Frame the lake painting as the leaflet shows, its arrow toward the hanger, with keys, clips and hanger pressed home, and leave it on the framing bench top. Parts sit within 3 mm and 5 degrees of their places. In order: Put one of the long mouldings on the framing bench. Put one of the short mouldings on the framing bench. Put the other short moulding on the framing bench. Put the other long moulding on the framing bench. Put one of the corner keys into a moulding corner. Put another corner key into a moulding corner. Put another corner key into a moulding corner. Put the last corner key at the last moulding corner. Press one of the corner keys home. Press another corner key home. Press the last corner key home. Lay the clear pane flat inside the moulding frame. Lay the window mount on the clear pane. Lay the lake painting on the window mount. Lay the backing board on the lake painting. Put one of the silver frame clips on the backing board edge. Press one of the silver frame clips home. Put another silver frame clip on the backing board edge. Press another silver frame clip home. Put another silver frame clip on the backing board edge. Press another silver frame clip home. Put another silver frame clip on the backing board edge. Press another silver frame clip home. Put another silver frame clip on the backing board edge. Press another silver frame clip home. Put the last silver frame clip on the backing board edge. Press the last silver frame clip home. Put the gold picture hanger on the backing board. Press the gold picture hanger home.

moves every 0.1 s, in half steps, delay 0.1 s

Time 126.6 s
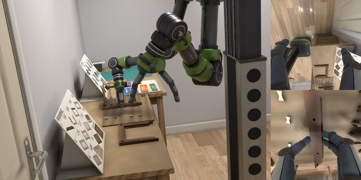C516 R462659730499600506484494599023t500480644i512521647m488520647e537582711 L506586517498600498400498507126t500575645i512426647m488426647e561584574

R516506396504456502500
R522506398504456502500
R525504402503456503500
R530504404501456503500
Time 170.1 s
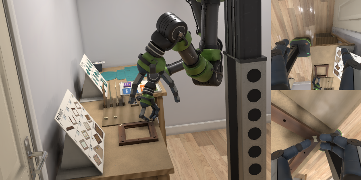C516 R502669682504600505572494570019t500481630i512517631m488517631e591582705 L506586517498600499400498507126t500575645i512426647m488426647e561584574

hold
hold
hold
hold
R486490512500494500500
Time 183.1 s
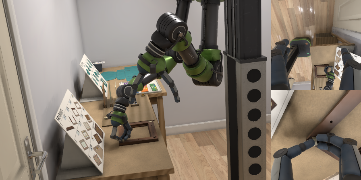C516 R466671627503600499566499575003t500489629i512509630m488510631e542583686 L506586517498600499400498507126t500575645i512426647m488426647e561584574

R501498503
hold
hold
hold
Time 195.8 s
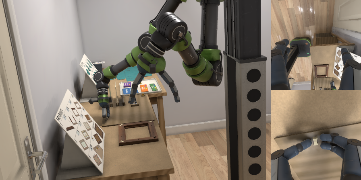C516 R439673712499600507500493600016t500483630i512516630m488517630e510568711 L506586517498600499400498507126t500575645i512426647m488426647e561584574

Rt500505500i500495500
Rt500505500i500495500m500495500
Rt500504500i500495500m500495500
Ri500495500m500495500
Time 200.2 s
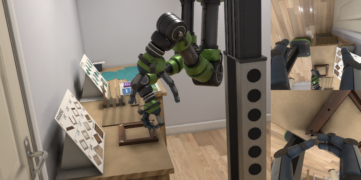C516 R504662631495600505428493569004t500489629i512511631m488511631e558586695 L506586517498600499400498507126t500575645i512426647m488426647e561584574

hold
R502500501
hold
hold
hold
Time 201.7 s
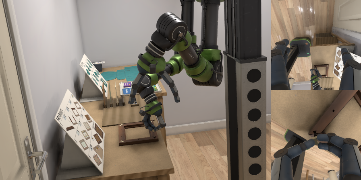C516 R505663630495600504427494568004t500489629i512511631m488511631e558586695 L506586517498600499400498507126t500575645i512426647m488426647e561584574

R498524504496500505500
R500526504496500505500
R501526503
R501522503
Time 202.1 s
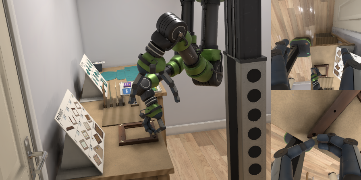C516 R504667630492600502428493569004t500489629i512511631m488511631e558586695 L506586517498600499400498507126t500575645i512426647m488426647e561584574

R501516503497500501500
R501510503
R502506501
hold
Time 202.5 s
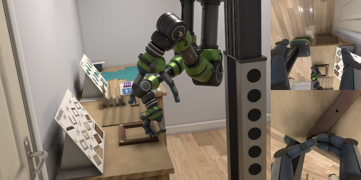C516 R504670630492600500428494569004t500489629i512511631m488511631e558586695 L506586517498600499400498507126t500575645i512426647m488426647e561584574

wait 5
R502500501
hold
R502502501
hold
R502502501
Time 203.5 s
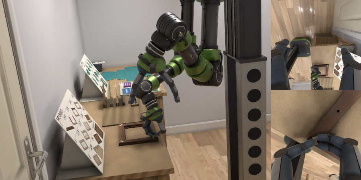C516 R504671630492600500428494569004t500489629i512511631m488511631e558586695 L506586517498600499400498507126t500575645i512426647m488426647e561584574

hold
Rt500502499m500497498
hold
hold
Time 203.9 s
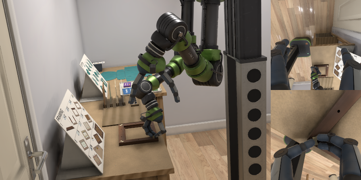C516 R504671630492600500428494569004t500489629i512511631m488511630e558586695 L506586517498600499400498507126t500575645i512426647m488426647e561584574

Rt500501500i500499500m500499500
Rt500501500i500499500m500500501
Rt500498500i500502500m500502500
Rt500497500i500503500m500503500
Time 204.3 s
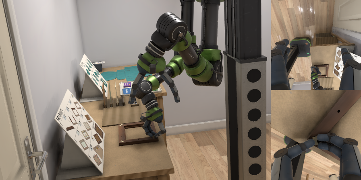C516 R504671630492600500428494569005t500489630i512511631m488511631e558586695 L506586517498600499400498507126t500575645i512426647m488426647e561584574

Rt500496500i500504500m500504500
Rt500494500i500505500m500505500
Rt500494500i500503500m500503500
Rt500495500
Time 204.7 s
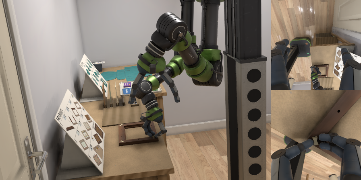C516 R504671630492600500428494569014t500484629i512516631m488516631e558586695 L506586517498600499400498507126t500575645i512426647m488426647e561584574

Rt500496500
hold
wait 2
R501496503t500500501
R501492503t500501501
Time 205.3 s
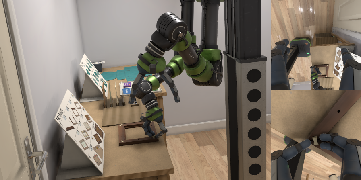C516 R504671630492600500428494569019t500480629i512516631m488517631e558586695 L506586517498600499400498507126t500575645i512426647m488426647e561584574

R501486503
R502478501t500502500
R502472501
R502466501502500501500
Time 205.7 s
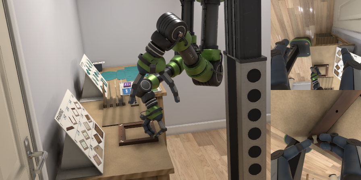C516 R504668630492600500428494569018t500482630i512516631m488517631e559586695 L506586517498600499400498507126t500575645i512426647m488426647e561584574

R501466503
R502468501
R504476502
R502486501
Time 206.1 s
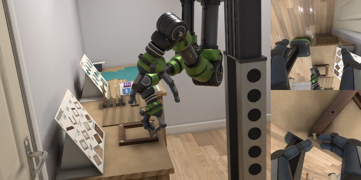C516 R504663630491600501428493569017t500482630i512517631m488517631e559586696 L506586517498600499400498507126t500575645i512426647m488426647e561584574

hold
R501498503
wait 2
Rt500503502i500500502m500500502
Rt500516508i500500511m500500511
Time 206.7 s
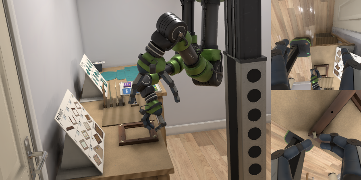C516 R504662630492600501428493569017t500482630i512517631m488517631e560586696 L506586517498600499400498507126t500575645i512426647m488426647e561584574

Rt500533509i500495519m500495519
Rt500545502i500494520m500494520
Rt500544492i500493512m500492513
Ri500493504m500493505
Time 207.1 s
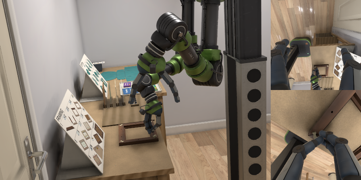C516 R504662630492600501428493569000t500516642i512518654m488518653e560586696 L506586517498600499400498507126t500575645i512426647m488426647e561584574

Ri500492500m500492500
Rt500510493i500495499m500494499
Rt500506495i500484491m500481490
Rt500492501i500480475m500482475
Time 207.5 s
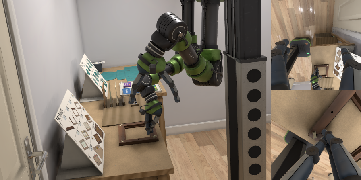C516 R504662630492600501428493569000t500522643i512523656m488523657e560586696 L506586517498600499400498507126t500575645i512426647m488426647e561584574

Rt500484503i500486459m500488458
Rt500481503i500493461m500494461
Ri500499474m500498471
Rt500478510i500497482m500500485
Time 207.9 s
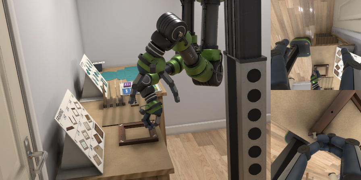C516 R504662630492600501428493569000t500524633i512512624m488512624e560586696 L506586517498600499400498507126t500575645i512426647m488426647e561584574

Ri500498486
Rt500477515i500499488m500499491
hold
Rm500499492
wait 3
Rt500480514i500500496m500499495
Rt500462522i500508510m500506508
Rt500439525i500530526m500529525
Rt500417522i500554527m500554527
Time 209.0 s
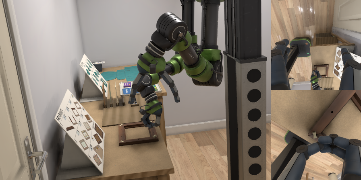C516 R504662630492600501428493569000t500523631i512512624m488512624e560586696 L506586517498600499400498507126t500575645i512426647m488426647e561584574

Rt500408513i500561518m500559519
Rt500431500i500545503m500546505
Rt500469492i500518497m500518497
Rt500488496m500509498
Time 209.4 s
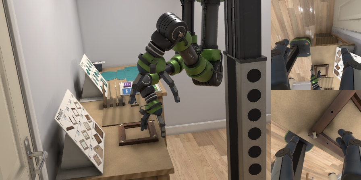C516 R504662630492600501428493569112t500437650i512568648m488565648e560586696 L506586517498600499400498507126t500575645i512426647m488426647e561584574

hold
Rt500506500i500493500m500493500
R501498503t500512500i500488500m500488500
Ri500489500m500489500
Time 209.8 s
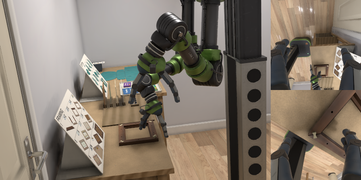C516 R504662630492600501428493569126t500427646i512572647m488571647e560586696 L506586517498600499400498507126t500575645i512426647m488426647e561584574

R498498504502498501500t500510499i500490499m500490499
R498498504504498500500t500510499i500490499m500489499
R498498506504498500500t500511500i500489500m500489500
R498498506504498500500t500512500i500488500m500488500
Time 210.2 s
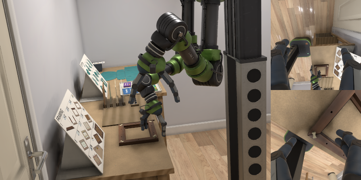C516 R504662630491600502427492568097t500442646i512557647m488555647e559586696 L506586517498600499400498507126t500575645i512426647m488426647e561584574

R498498506504498502500t500512500i500488500m500487500
R497500503504498502500t500511500i500488500m500488500
R498500504504498500500t500512500i500488500m500488500
R498502506504498500500t500512500i500488500m500488500
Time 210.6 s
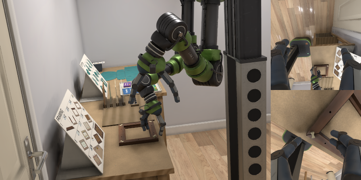C516 R503662631491600504426491567068t500456646i512543647m488541646e559586695 L506586517498600499400498507126t500575645i512426647m488426647e561584574

R495502507t500512500i500488500m500488500
R494506508t500512500i500488500m500488500
R494506508502500501500t500512500i500488500m500488500
R497506507t500512500i500488500m500489500
